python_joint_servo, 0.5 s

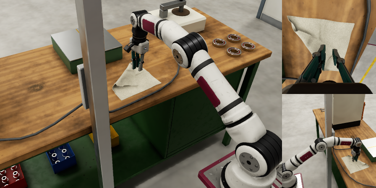R joints 82 55 -16 49 14 77 74, 299 -693 992, 1 -1 -100, -18 98 -1, 20. Torso joints 390. Camera 891 239 1775, -41 -63 -66, -85 53 3
arm.servo_j([1.439, 0.967, -0.287, 0.855, 0.253, 1.336, 1.294])
arm.gripper.move(0.020)
torso.move(0.390)

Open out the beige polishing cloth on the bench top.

arm.servo_j([1.401, 0.901, -0.261, 1.063, 0.231, 1.185, 1.161])
